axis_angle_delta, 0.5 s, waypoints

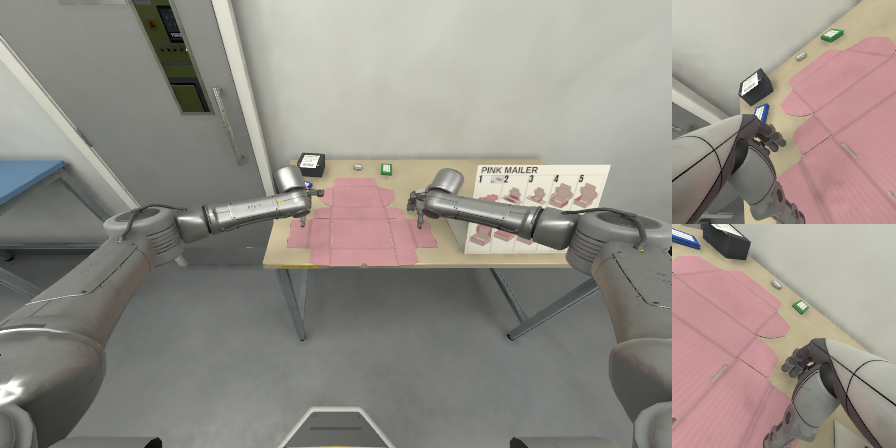R 769 -303 44, -7 0 -100, 100 0 -7, 88, tips 10 -2 134, 24 102 136, 6 102 135, -11 103 131. L 765 113 59, -7 0 -100, -100 0 7, 92, tips 10 4 134, 25 -105 135, 6 -105 135, -11 -105 131. Base. Head 0 45. Camera 140 -1 636, 70 0 -71, 0 -100 0

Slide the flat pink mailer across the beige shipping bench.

right position: 0.0 0.0 0.1; rotation: -0.23 -0.97 0.03 0.7; gripper: 8.1; thumb: 0.0 0.5 0.0; index: 0.0 -0.4 0.0; middle: 0.0 -0.3 0.0; ring: 0.0 -0.1 0.0
left position: 0.2 -0.1 -1.3; rotation: -0.17 -0.97 0.15 0.6; gripper: 8.4; thumb: 0.0 -0.5 0.0; index: 0.0 0.4 0.0; middle: 0.0 0.4 0.0; ring: 0.0 0.2 0.0
base: 0.0 0.0 0.0
